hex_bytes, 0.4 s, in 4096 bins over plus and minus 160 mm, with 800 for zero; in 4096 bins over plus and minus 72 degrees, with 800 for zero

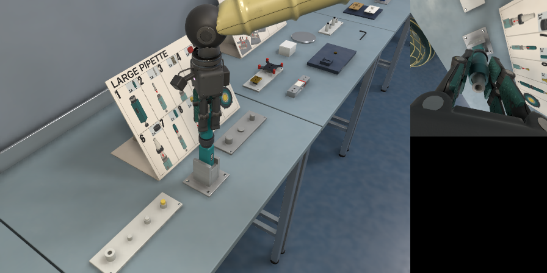R 3 543 707, 0 100 0, -28 0 96, 29. Camera 1554, 0 65 76, 100 0 0

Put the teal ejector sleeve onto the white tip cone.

8007FF7E0800800800D4A
